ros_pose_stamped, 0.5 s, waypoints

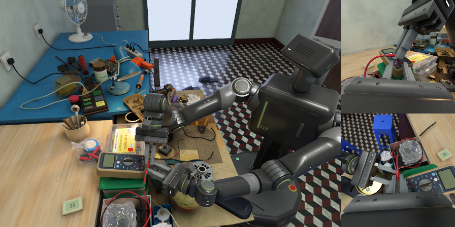R 662 -315 868, 48 26 -83, 53 -85 4, 8. L 664 -303 837, 17 -98 -2, -97 -17 -15, 26. Camera 1006 46 1496, -61 -47 -64, -62 78 1
right_pose: {position: {x: 0.6615, y: -0.3152, z: 0.8683}, orientation: {x: -0.920, y: -0.267, z: -0.281, w: 0.061}}
right_gripper: {position: 0.0078}
left_pose: {position: {x: 0.6640, y: -0.3029, z: 0.8365}, orientation: {x: 0.509, y: -0.499, z: 0.570, w: 0.408}}
left_gripper: {position: 0.0261}

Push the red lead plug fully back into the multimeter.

right_pose: {position: {x: 0.6571, y: -0.3439, z: 0.8660}, orientation: {x: -0.920, y: -0.272, z: -0.280, w: 0.047}}
right_gripper: {position: 0.0000}
left_pose: {position: {x: 0.6619, y: -0.2957, z: 0.8360}, orientation: {x: 0.509, y: -0.499, z: 0.571, w: 0.408}}
